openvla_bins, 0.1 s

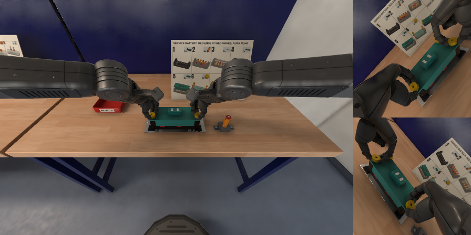R 85 -13 475, 0 70 71, -37 -66 66, 17, tips 16 29 124, 23 61 125, 6 61 125, -10 41 57, -22 41 52. L -101 -13 475, 0 70 71, -30 68 -67, 17, tips 14 -30 124, 24 -62 125, 6 -62 125, -10 -42 57, -22 -41 51. Base. Head 0 36. Camera 413, 0 -70 -71

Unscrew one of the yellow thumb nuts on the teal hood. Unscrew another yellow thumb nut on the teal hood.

128 128 128 128 107 107 7 128 128 128 128 128 128 128 128 128 128 128 128 128 128 128 128 128 128 128 107 107 7 128 128 128 128 128 128 128 128 128 128 128 128 128 128 128 128 128 128 128 128
